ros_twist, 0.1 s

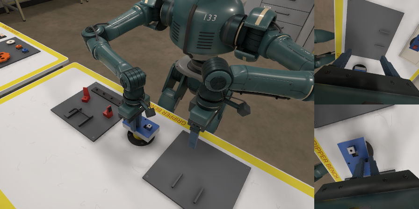R 457 -5 880, 1 0 -100, 100 -1 1, 17. L 429 225 982, 1 0 -100, 100 0 1, 85. Base. Camera 825 345 1459, -60 -42 -68, -59 80 3

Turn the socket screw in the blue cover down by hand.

right_twist: {linear: {x: 0.000, y: 0.000, z: 0.000}, angular: {x: 0.00, y: 0.00, z: 0.00}}
right_gripper: {position: 0.013}
left_twist: {linear: {x: 0.000, y: 0.000, z: 0.000}, angular: {x: 0.00, y: 0.00, z: 0.00}}
left_gripper: {position: 0.085}
cmd_vel: {linear: {x: 0.000, y: 0.000}, angular: {z: 0.00}}
